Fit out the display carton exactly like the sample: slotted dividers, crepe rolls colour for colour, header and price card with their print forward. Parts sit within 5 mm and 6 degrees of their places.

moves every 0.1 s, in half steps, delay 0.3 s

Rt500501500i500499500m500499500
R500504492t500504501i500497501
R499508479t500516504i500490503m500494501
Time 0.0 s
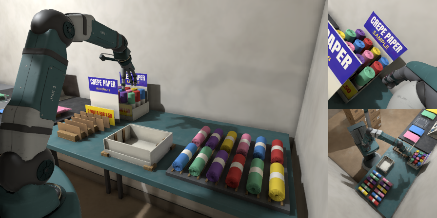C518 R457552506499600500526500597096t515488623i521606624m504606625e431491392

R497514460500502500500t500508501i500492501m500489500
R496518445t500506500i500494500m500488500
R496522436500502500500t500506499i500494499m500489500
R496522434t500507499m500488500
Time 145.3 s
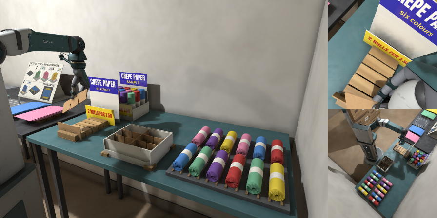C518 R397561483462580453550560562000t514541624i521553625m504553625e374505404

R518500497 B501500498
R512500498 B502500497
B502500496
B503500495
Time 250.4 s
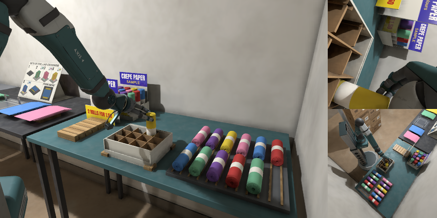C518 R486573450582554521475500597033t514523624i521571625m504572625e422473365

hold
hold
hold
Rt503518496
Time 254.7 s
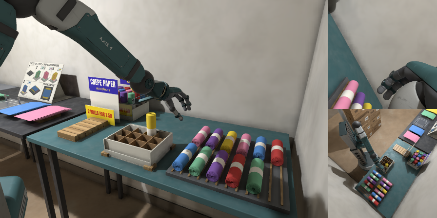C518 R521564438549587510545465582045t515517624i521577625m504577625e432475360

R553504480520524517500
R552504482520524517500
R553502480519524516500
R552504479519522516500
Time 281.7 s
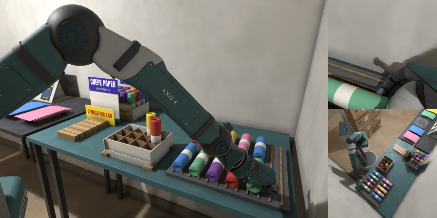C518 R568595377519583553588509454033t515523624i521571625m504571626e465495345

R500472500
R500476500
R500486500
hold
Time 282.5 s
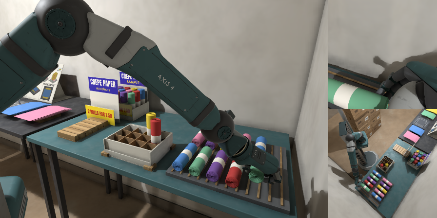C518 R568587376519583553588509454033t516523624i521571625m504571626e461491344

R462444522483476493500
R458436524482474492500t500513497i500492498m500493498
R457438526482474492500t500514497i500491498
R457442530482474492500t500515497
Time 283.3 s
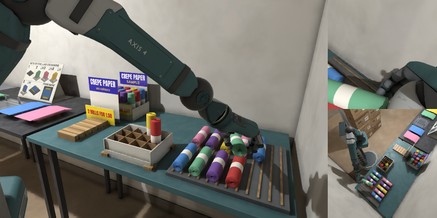C518 R555568383514591540598493481033t515522624i521570625m504571625e447479344

R464464523482476492500
R465468524483474490500
R465470524483474490500
R467474525483476490500
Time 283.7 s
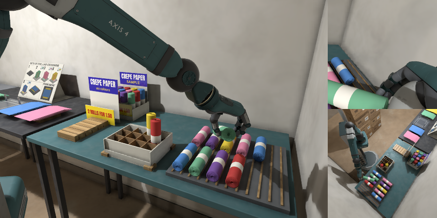C518 R547559387514594530599485500033t515522624i521570625m505571625e438473344

R467476525483476490500t501516497i500491498m500493498
R468476523481476489500
R466478522481474489500
R467482520481476489500t501515497i500492498
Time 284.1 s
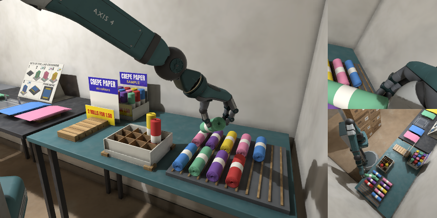C518 R540553392517597520596479520033t515522624i521570625m505571625e431470343

R468484519484476488500
R468486519482476487500t501514497i500493498m500494498
R468486519482476487500t501513497
R469488521482476487500
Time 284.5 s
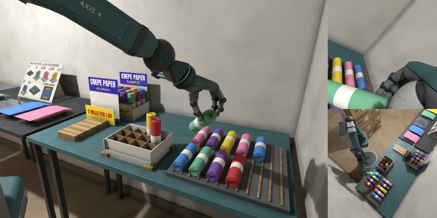C518 R533548395523597510588475540033t515522625i521570625m504571625e425467342

R470488520482476487500t501514497i499493498
R470488520482476487500t501516496i499492498
R468490519484478488500t501517496i499491498m500493498
R467490518484478488500
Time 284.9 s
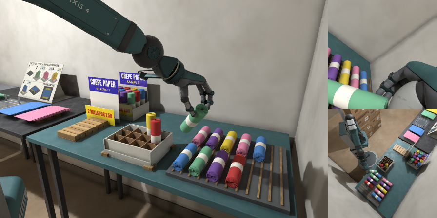C518 R527546399531595502577473558033t515522625i521570625m504571625e420466341

R466492519482476487500t501517496
R466492519483476485500
R467492520483476485500
R466492519483476485500
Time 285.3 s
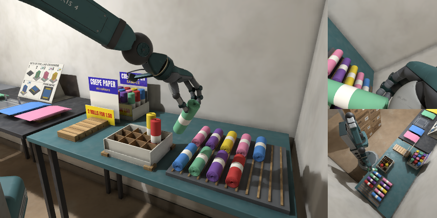C518 R521543402540591496564475573033t515522624i520570625m504571625e416465340

R464494518483476485500
R463492520485476486500
R461492519486476485500
R460494521486476485500
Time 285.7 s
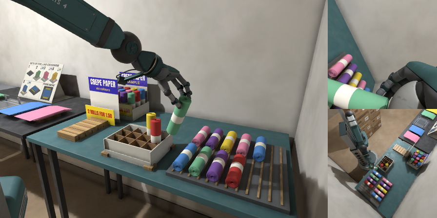C518 R515542405551586493547479586033t515522624i520570625m504571625e411464338

R457496522486476485500
R456496523486476485500
R453498526486474485500
R447500527486474485500
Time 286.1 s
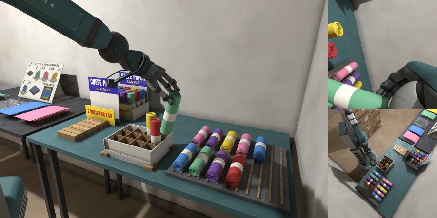C518 R507540409562578493529485595033t515522624i520570625m504571625e406463336

R443502530487474486500
R441506530489474487500
R442514531490474485500
R453538526491478488500
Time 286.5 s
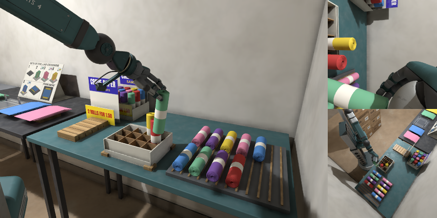C518 R497540414572570498510493599033t515522624i520570625m504571625e402463333

R467558518493484492500
R482558511
R494544506
R496524502
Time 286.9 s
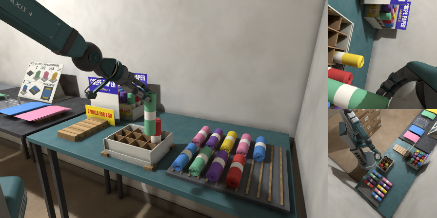C518 R487545420578563505493500600033t515522624i520570625m504571625e400462332

hold
hold
hold
R500500500
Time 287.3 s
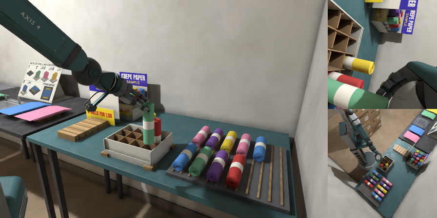C518 R486552421578562507491501600033t515522624i520570625m504571625e404463336

R499504497501500498500
R498508496502500497500
R499512497
R500512500501500498500
R500512500
R497512501
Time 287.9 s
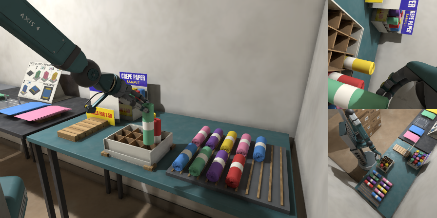C518 R486553421579561507491500600033t515522624i520570625m504571625e404463336

R497512501
R500512500
R500512500
R500514500
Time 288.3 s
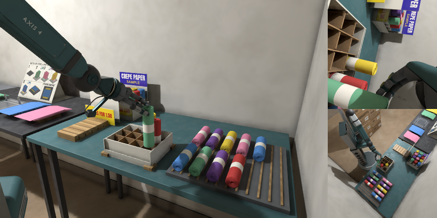C518 R485556421579560508490500600033t515522624i520570625m504571625e405463338

R500514500
R500512500
R499510502
R497512501
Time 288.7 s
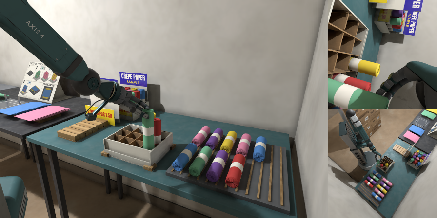C518 R485558421579560508490500600033t515522624i520570625m504571625e407463340

R500512500500500500500
R500512500
R500510500
R500512500
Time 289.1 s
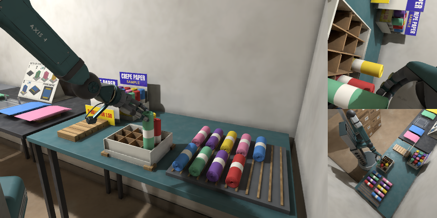C518 R485561421579560508490500600033t515522624i520570625m504571625e408464341

R500512500
R500512500
R498510499
R498512499
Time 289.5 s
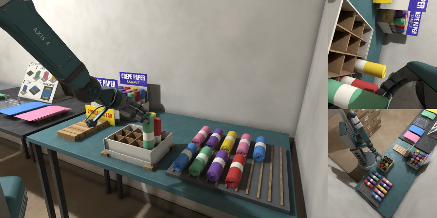C518 R485563421579560508490500600033t515522624i520570625m504571625e410464343

R500512500
R500512500
R500512500
R500510500
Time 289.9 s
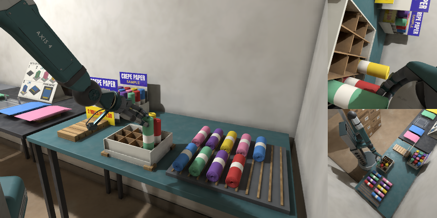C518 R485566421579560508490500600033t515522624i520570625m504571625e411464344

R500510500
R500512500
R500512500t500518496i500490498m501492498
R500510500
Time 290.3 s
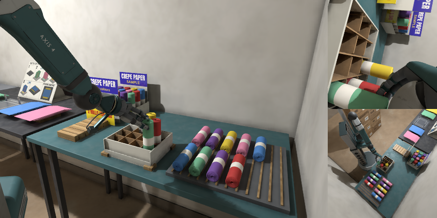C518 R485569421579560508490500600033t515522624i520570625m504571625e413465346

R500506500
hold
Rt501516496i499491497
hold
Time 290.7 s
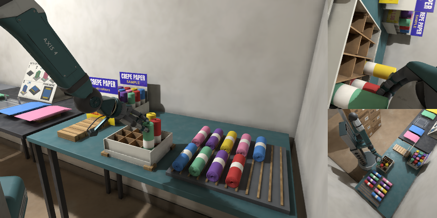C518 R485571421579560508490500600033t515522624i521569625m504571625e414466348

hold
R500502500
R500504500t501518496i500491498
R500506500
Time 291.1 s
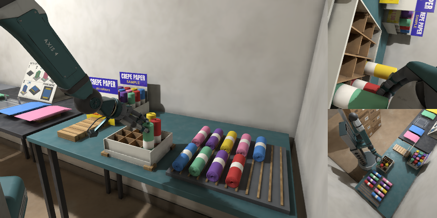C518 R485571421579560508490500600033t514522624i520569625m505571625e414466348

R500506500
R500506500
R500504500
R500500500
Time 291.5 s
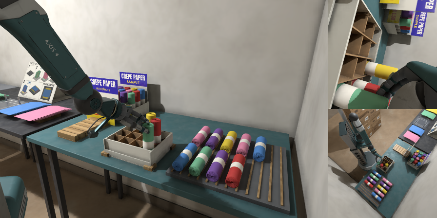C518 R485572421579560508490500600033t514522624i521569625m505571625e415466349

hold
hold
hold
hold
hold
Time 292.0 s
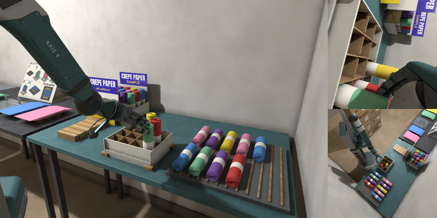C518 R485572421579560508490500600033t514522624i521569625m505571625e415466349

Rt502514497i500493498m500494498
Rt501505499i500498499m500498499
Rt500499500i500501500m500501500
Rt500497500i500503500m500503500
Rt500495500i500505500m500505500
Ri500507501m500506500
Ri500504501m500503500
Rt501499500
R500498500t501500500
R500492500
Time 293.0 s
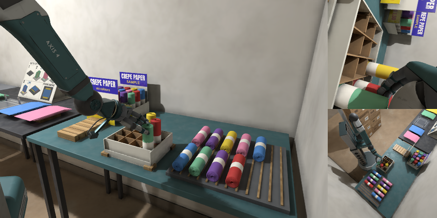C518 R485573421579560508490500600043t514517624i521575625m504576625e415466349

R500482500
R500472500
R500464500
R500462500
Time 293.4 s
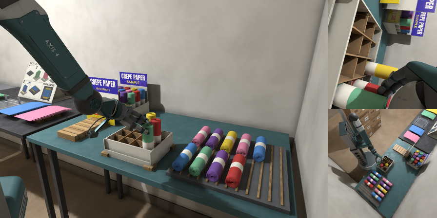C518 R485571421579560508490500600045t515516624i521576626m504577626e415466349

R499464502
R499478502
R502492501
hold
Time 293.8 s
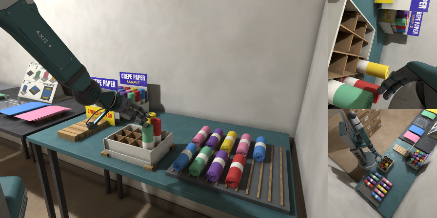C518 R485564421579560508490500600045t515517624i521576626m504577626e411464344

hold
R506498497504504505500
R514498492507510508500
R523498488510516515500
